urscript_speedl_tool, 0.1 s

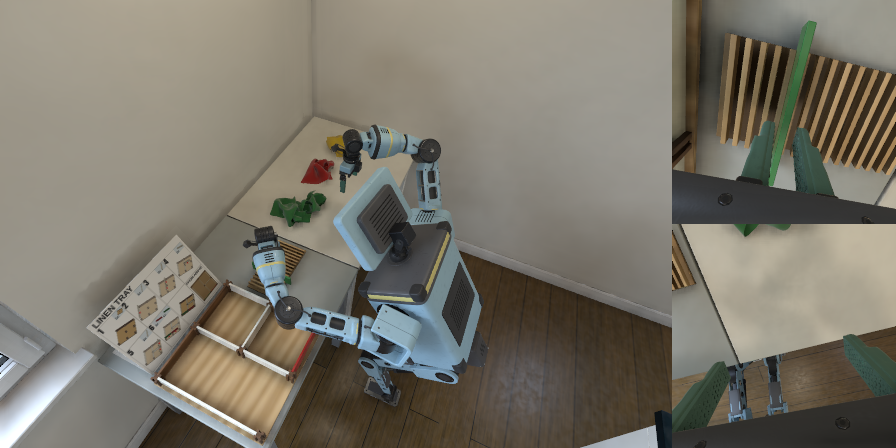R 97 1071 1134, 0 100 0, 45 0 89, 110. L -225 1297 843, 0 100 0, 42 -1 91, 19. Base. Camera 2191, 3 77 64, 100 -4 0

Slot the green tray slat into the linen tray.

speedl(in_tool([0.000, 0.000, 0.000, 0.00, 0.00, 0.00]), a=5) # right
rq_move(0) # right
speedl(in_tool([0.008, 0.007, 0.103, 0.00, 0.00, 0.00]), a=5) # left
rq_move(210) # left
set_base([0.000, 0.000, 0.00])
